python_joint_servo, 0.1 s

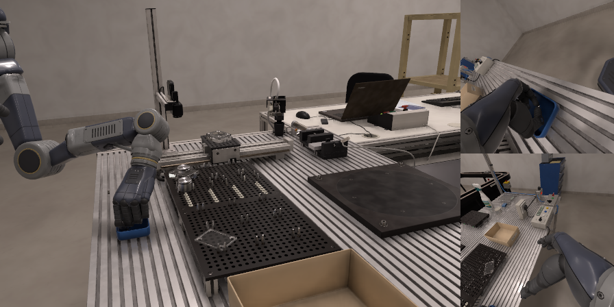R joints -60 77 58 105 -54 -88 25, 553 -74 311, 32 55 -77, 76 -64 -14, 96, tips 15 -12 123, 21 106 124, 4 106 125, -13 107 122, -28 104 102. L joints -2 33 25 72 25 -105 -89, 509 191 4, 0 -2 -100, -23 97 -2, 0, tips 18 -37 106, 19 -55 108, 7 -44 66, -10 -41 59, -22 -41 53. Torso joints 581. Camera 1071 -368 430, -45 83 -32, 88 47 -3
right.servo_j([-1.047, 1.337, 1.016, 1.839, -0.941, -1.531, 0.438])
right.gripper.move(0.096)
right.move_thumb(0.015, -0.012, 0.123)
right.move_index(0.021, 0.106, 0.124)
right.move_middle(0.004, 0.106, 0.125)
right.move_ring(-0.013, 0.107, 0.122)
right.move_little(-0.028, 0.104, 0.102)
left.servo_j([-0.042, 0.578, 0.439, 1.254, 0.443, -1.829, -1.556])
left.gripper.move(0.000)
left.move_thumb(0.018, -0.037, 0.106)
left.move_index(0.019, -0.055, 0.108)
left.move_middle(0.007, -0.044, 0.066)
left.move_ring(-0.010, -0.041, 0.059)
left.move_little(-0.022, -0.041, 0.053)
torso.move(0.581)

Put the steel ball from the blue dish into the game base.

left.servo_j([-0.042, 0.582, 0.438, 1.262, 0.444, -1.838, -1.549])
left.move_thumb(0.018, -0.039, 0.105)
left.move_index(0.019, -0.052, 0.107)
left.move_middle(0.007, -0.044, 0.067)
left.move_little(-0.021, -0.040, 0.054)
